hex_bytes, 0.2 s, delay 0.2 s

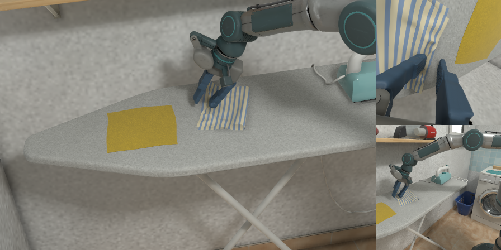R -25 837 1281, -44 89 14, -89 -45 4, 28. Camera 1749, -4 58 81, 100 7 0

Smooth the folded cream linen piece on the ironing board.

8087FF82C7E07FA804B08
